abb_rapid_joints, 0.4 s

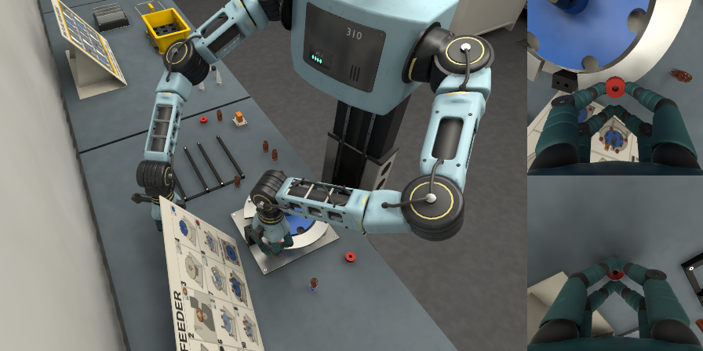R joints 59 28 -88 61 -109 65 2, 527 -197 877, 0 1 -100, -82 -57 -1, 0, tips 19 -2 130, 19 6 131, -19 3 130, -19 -5 130. L joints 66 29 -98 98 65 -74 -13, 408 71 941, 0 0 -100, -5 100 0, 21, tips 20 19 131, 19 -18 131, -19 -6 130, -19 4 131. Torso joints 876. Base. Camera 742 396 1753, -46 -47 -76, -70 71 -2
T_ROB_R: MoveAbsJ [58.7,28.0,-88.1,60.9,-108.7,65.2,2.0], vmax, fine, tool0;
T_ROB_R: g_MoveTo 0.0;
T_ROB_R: Set_thumb [18.8,-2.4,130.2];
T_ROB_R: Set_index [18.6,5.7,130.7];
T_ROB_R: Set_middle [-18.6,3.5,130.1];
T_ROB_R: Set_ring [-18.6,-4.6,130.4];
T_ROB_L: MoveAbsJ [66.1,28.5,-98.4,97.8,65.4,-73.9,-13.1], vmax, fine, tool0;
T_ROB_L: g_MoveTo 20.7;
T_ROB_L: Set_thumb [19.6,18.6,130.8];
T_ROB_L: Set_index [18.6,-18.3,130.9];
T_ROB_L: Set_middle [-18.6,-5.8,130.5];
T_ROB_L: Set_ring [-18.6,4.1,130.8];
Set_torso [876.0];
Set_base [0.0,0.0,0.0];

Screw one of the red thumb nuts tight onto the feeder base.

T_ROB_R: g_MoveTo 0.4;
T_ROB_R: Set_thumb [18.7,3.7,127.1];
T_ROB_R: Set_index [18.6,-5.5,125.2];
T_ROB_R: Set_middle [-18.6,-7.2,125.0];
T_ROB_R: Set_ring [-18.6,6.5,124.9];
T_ROB_L: MoveAbsJ [66.6,28.2,-98.7,97.6,65.8,-73.9,-16.5], vmax, fine, tool0;
T_ROB_L: g_MoveTo 5.2;
T_ROB_L: Set_thumb [18.7,-6.4,118.8];
T_ROB_L: Set_index [19.6,19.8,107.9];
T_ROB_L: Set_middle [-18.6,27.2,105.5];
T_ROB_L: Set_ring [-18.6,-30.0,103.7];
